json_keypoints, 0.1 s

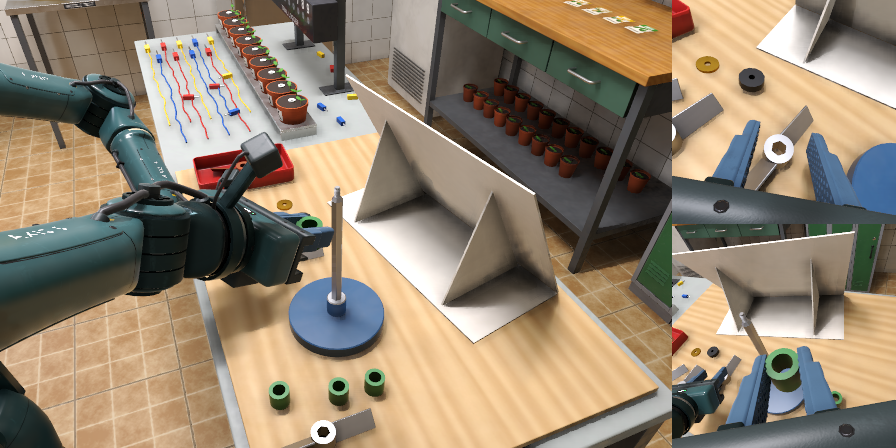R 526 73 298, 59 64 -50, 74 -68 0, 25. L 472 322 75, 58 57 -58, 70 -72 0, 44. Camera 525 -356 656, 5 77 -63, 100 -6 0
{"right": {"points": [455.7, -3.7, 358.2, 509.3, 88.0, 298.1, 542.5, 57.5, 298.0]}, "left": {"points": [401.9, 253.1, 144.2, 494.2, 298.9, 74.9, 449.7, 344.5, 75.1]}}

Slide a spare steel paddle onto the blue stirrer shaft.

{"right": {"points": [455.5, -3.5, 358.2, 518.5, 79.7, 298.1, 533.2, 66.1, 298.0]}, "left": {"points": [403.6, 256.1, 129.9, 496.3, 301.8, 61.1, 451.9, 347.4, 60.9]}}
